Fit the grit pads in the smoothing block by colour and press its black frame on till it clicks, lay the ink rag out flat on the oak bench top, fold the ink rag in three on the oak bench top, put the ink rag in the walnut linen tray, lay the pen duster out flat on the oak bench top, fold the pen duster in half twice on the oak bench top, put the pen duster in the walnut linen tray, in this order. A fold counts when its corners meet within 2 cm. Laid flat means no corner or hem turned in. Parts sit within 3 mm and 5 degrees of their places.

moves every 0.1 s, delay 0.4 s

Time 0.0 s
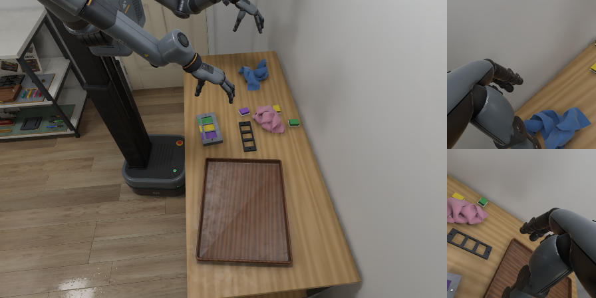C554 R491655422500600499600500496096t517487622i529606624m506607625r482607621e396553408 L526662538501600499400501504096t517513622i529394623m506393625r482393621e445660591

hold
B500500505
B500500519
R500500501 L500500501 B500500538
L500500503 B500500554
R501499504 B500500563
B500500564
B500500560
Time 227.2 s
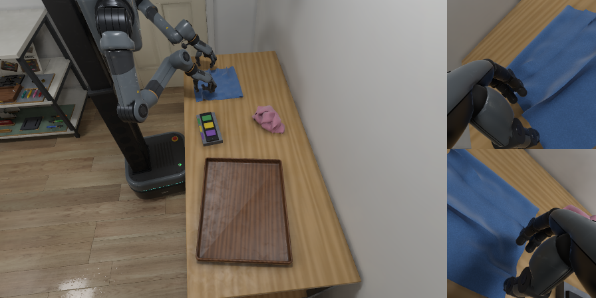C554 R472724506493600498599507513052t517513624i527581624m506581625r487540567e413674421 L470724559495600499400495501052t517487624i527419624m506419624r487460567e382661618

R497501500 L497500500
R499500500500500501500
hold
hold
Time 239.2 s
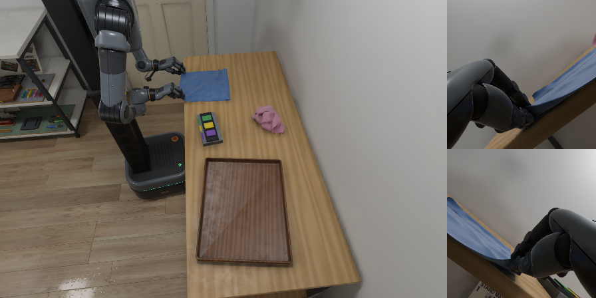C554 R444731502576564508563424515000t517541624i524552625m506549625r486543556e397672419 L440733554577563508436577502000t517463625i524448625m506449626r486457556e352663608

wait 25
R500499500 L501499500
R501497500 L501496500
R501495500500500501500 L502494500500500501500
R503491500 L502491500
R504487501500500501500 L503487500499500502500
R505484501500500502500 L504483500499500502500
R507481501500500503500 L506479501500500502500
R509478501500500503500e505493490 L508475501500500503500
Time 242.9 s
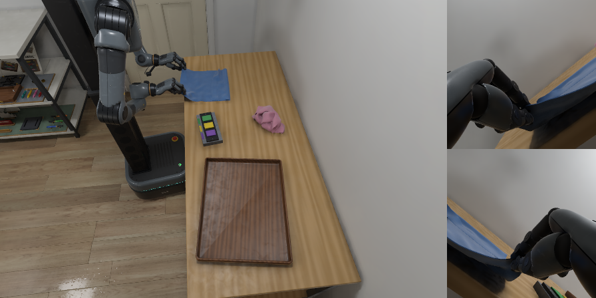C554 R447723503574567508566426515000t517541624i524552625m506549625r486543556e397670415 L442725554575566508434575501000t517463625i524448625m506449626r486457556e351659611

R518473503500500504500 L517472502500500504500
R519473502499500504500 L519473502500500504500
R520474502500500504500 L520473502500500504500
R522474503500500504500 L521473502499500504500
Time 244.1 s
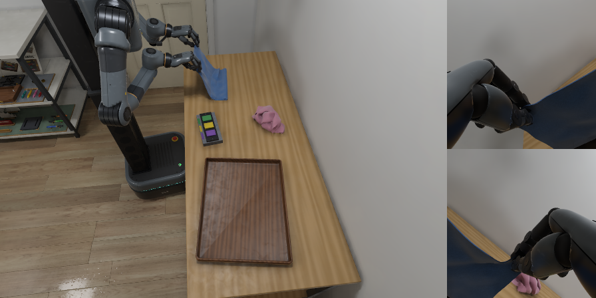C554 R469690506559580506579441517000t517541624i524552625m506549625r486543556e403667410 L464691557561579506421561500000t517463625i524448625m506449626r486457556e354654618

R523477502500500504500 L523476502499500504500
R523476502500500504500 L523476502500500504500
R524476502499500504500 L523476502500500505500
R524477503499500504500 L523477503500499505500
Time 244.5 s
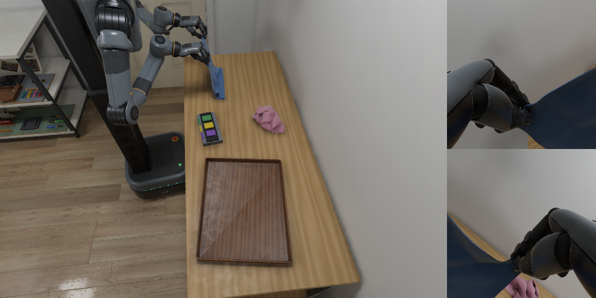C554 R479680507554584505582446517000t517541624i524552625m506549625r486543556e408671416 L474681559556583506417556500000t517463625i524448625m506449626r486457556e364657620

R524477504500500504500 L524477503500499504500e537496503
R524477504500500504500 L525478503499500504500
R525477503500500504500 L525478503499500504500
R525478503500500504500e533498522 L525477503500500504500
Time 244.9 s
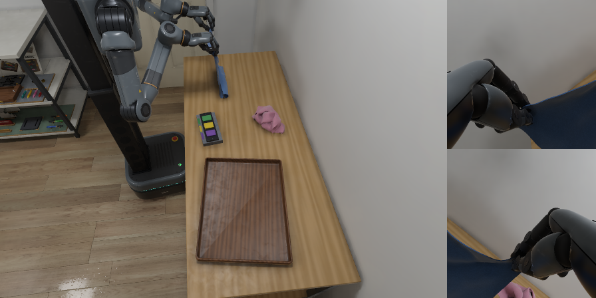C554 R489670508549587505586451518000t517541624i524552625m506549625r486543556e418675423 L484671560550587505413550499000t517463625i524448625m506449626r486457556e377658621

R526479503499500504500 L525477503500500504500
R526479502499500504500 L526479503500500504500
R526479502500500504500 L527479503499500504500
R526479502500501504500 L527479504499500504500
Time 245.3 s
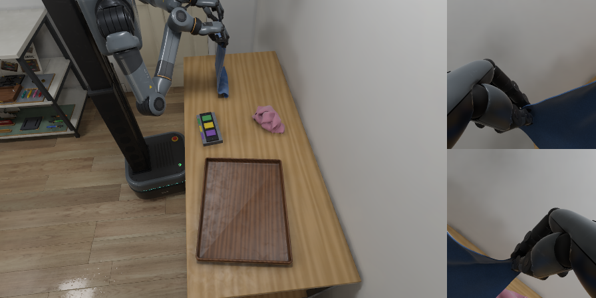C554 R500660510543590505589457518000t517541624i524552625m506549625r486543556e430677434 L494662561544590504410544498000t517463625i524448625m506449626r486457556e393656622

R526481503499501504500 L526481503500500504500
R526481503499500504500 L526481503500500504500
R526482503500500503500 L526481503500500503500
R526482502 L526481503e523484495
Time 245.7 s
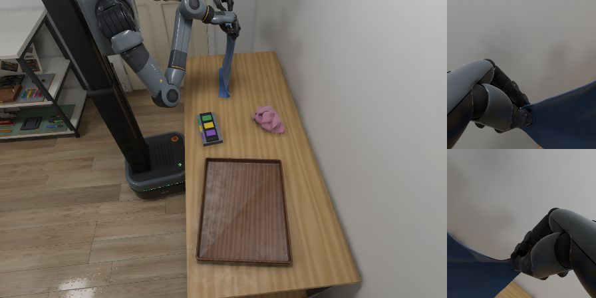C554 R511651511537593504591463518000t517542624i524552626m506549625r486543556e443675443 L505652563538592503408538498000t517463625i524448625m506449626r486457556e407652621

R526482502 L525483503
R525483502 L524484503500500500500
R524485503 L524485502
R522487503 L522487502
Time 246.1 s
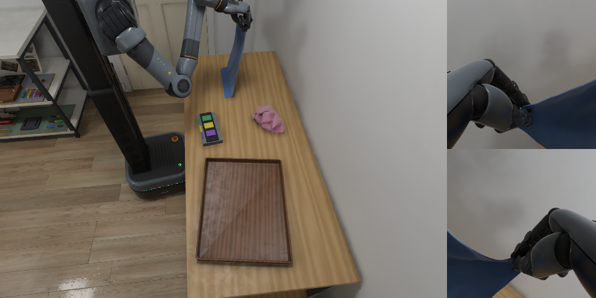C554 R522643513531595503593469518000t517542624i524553626m506549625r486543556e455670452 L516644564533595503405533498000t517463625i524448625m506449626r486457556e419646619

R519489502 L519489502
R515491502 L515490502
R511493501 L512493501
R508494500 L508495501
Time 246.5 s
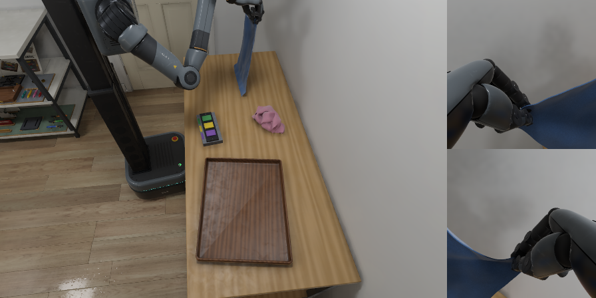C554 R533636514531595503593469518000t517542624i524553626m506549625r486543556e463663456 L527637566532595503405532498000t517463625i524448625m506449626r486457556e428640616

R506496500 L505497501
L503498500
R501499500 L502499500
hold
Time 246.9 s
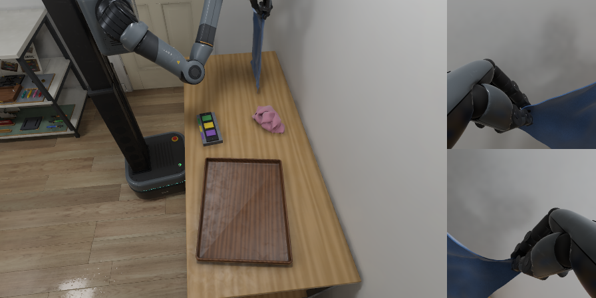C554 R540632515531595503593469518000t517542624i524553626m506549625r486543556e467659459 L534633567532595503405532498000t517463625i524448625m506449626r486457556e433637613

hold
hold
hold
hold
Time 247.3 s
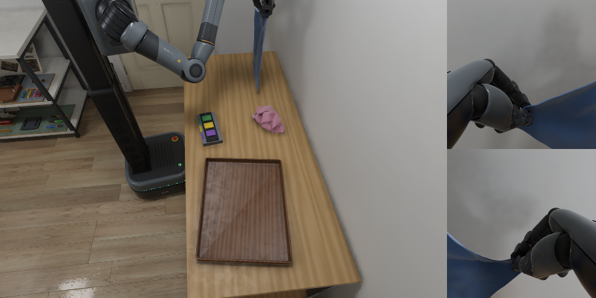C554 R542631515531595503593469518000t517542624i524553626m506549625r486543556e468658459 L536633567532595503405532498000t517463625i524448625m506449626r486457556e434636613

hold
hold
hold
hold
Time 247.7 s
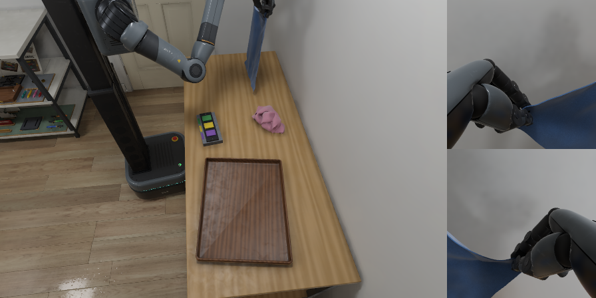C554 R542631515531595503593469518000t517542624i524553626m506549625r486543556e468658459 L536633567532595503405532498000t517463625i524448625m506449626r486457556e434636613

hold
hold
hold
hold
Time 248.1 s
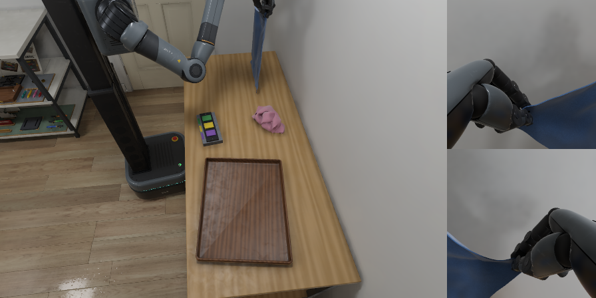C554 R542631515531595503593469518000t517542624i524553626m506549625r486543556e468658459 L536633567532595503405532498000t517463625i524448625m506449626r486457556e434636613

hold
hold
hold
hold
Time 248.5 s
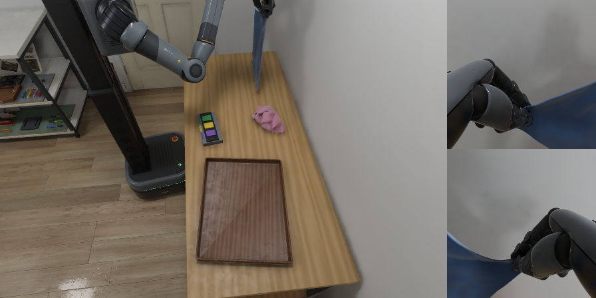C554 R542631515531595503593469518000t517542624i524553626m506549625r486543556e468658459 L536633567532595503405532498000t517463625i524448625m506449626r486457556e434636613

hold
hold
hold
hold
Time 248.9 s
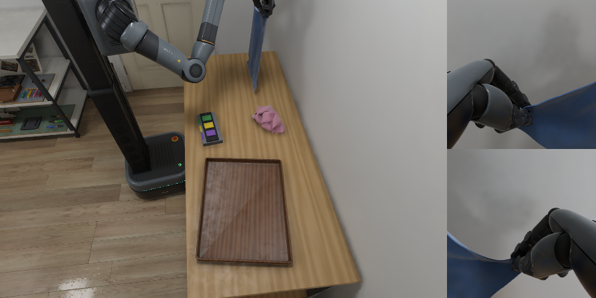C554 R542631515531595503593469518000t517542624i524553626m506549625r486543556e468658459 L536633567532595503405532498000t517463625i524448625m506449626r486457556e434636613

hold
hold
hold
hold
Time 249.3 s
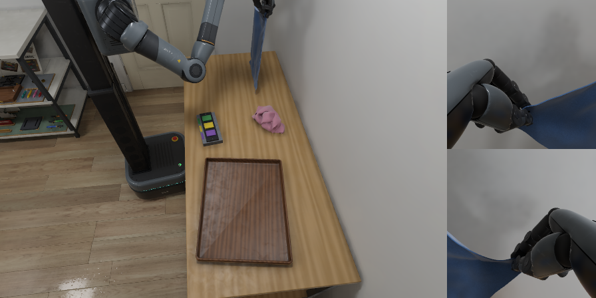C554 R542631515531595503593469518000t517542624i524553626m506549625r486543556e468658459 L536633567532595503405532498000t517463625i524448625m506449626r486457556e434636613

hold
hold
hold
hold
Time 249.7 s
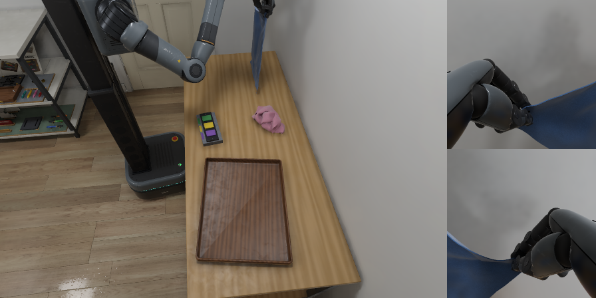C554 R542631515531595503593469518000t517542624i524553626m506549625r486543556e468658459 L536633567532595503405532498000t517463625i524448625m506449626r486457556e434636613

hold
hold
hold
hold
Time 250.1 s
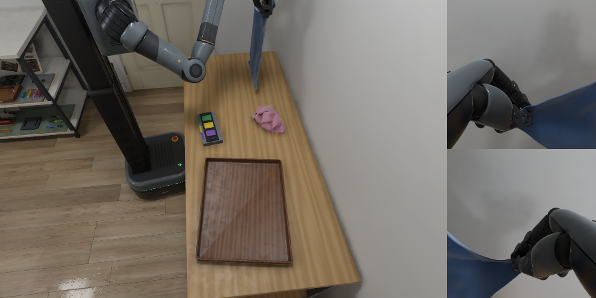C554 R542631515531595503593469518000t517542624i524553626m506549625r486543556e468658459 L536633567532595503405532498000t517463625i524448625m506449626r486457556e434636613

hold
hold
hold
hold
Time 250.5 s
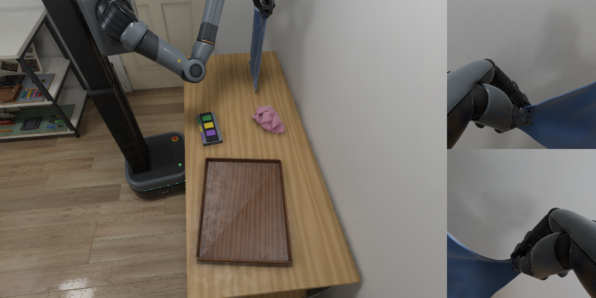C554 R542631515531595503593469518000t517542624i524553626m506549625r486543556e468658459 L536633567532595503405532498000t517463625i524448625m506449626r486457556e434636613

hold
hold
hold
hold
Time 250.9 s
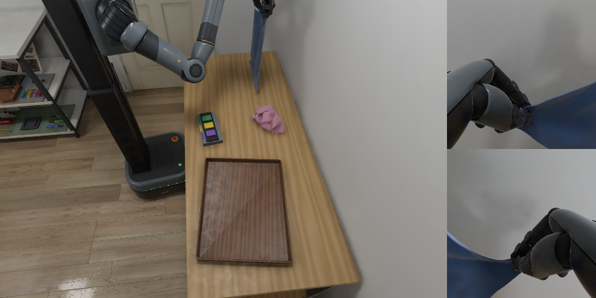C554 R542631515531595503593469518000t517542624i524553626m506549625r486543556e468658459 L536633567532595503405532498000t517463625i524448625m506449626r486457556e434636613

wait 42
R499500500 L499500500
R499501500
R498502500e500500496 L497501500
R496502499 L495502500
R493503499 L493503499
R490505499500500499500 L490505499500500499500
R487507499500500498500 L486507499500500498500
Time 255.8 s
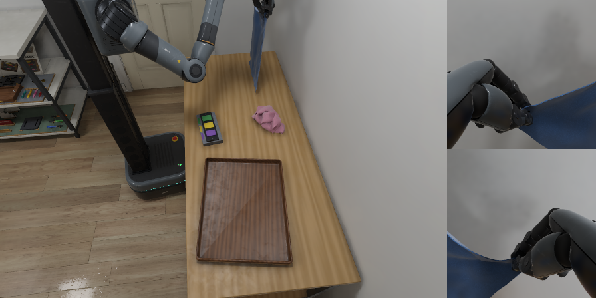C554 R542632515531595503593469518000t517542624i524553626m506549625r486543556e468658459 L536633567532595503405532498000t517463625i524448625m506449626r486457556e434636613

R484509498500500498500 L483509498
R481511498500499498500 L481511498500500498500
R480513498500499498500 L480514498500500498500
R478515498500500498500 L479516497500501498500
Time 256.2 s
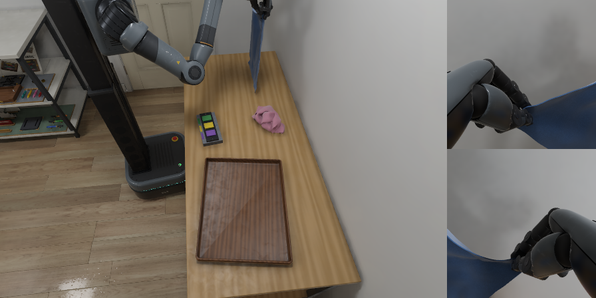C554 R539633515532595503593468518000t517542624i524553626m506549625r486543556e466660457 L533634567533594503406533498000t517463625i524448625m506449626r486457556e432638614

R478516498500500498500 L478516497501501498500e480509508
R478517498500500498500 L478516498501500498500
R478517498500500497500 L478517498500500498500
R478518498500500497500 L478518498500500498500
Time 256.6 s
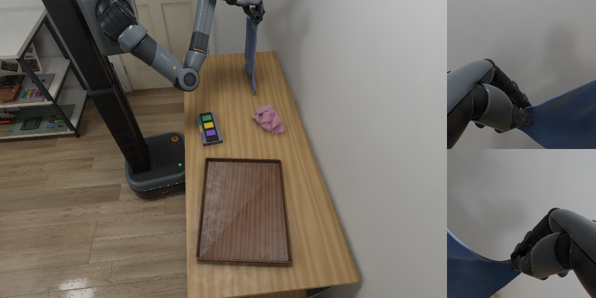C554 R532638514535594503592465519000t517542624i524553626m506549625r486543556e460665453 L526639566536593503407536498000t517463625i524448625m506449626r486457556e425643617

R478518498500500498500 L478519498501500498500
R478518498500499498500 L479518498500500497500
R478519498500499498500 L479519498500501497500
R479519498500500498500 L479519498501501498500
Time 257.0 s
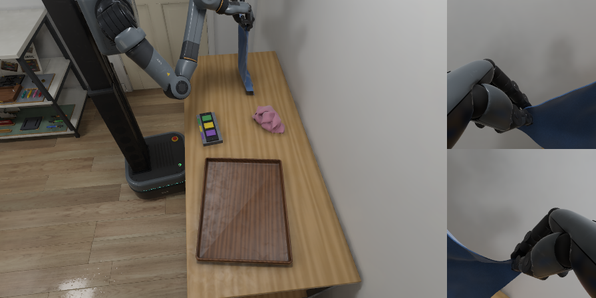C554 R522645513539592504590461519000t517542624i524552626m506549625r486543556e451671448 L516646565539592504408540499000t517463625i524448625m506449626r486457556e416648619

R480519498500500497500 L480519498501500498500
R480519498500500497500e477503481 L481519498500500498500e475506503
R480520498500500498500 L481520498500500498500
R481521498500500498500 L480521498500500497500
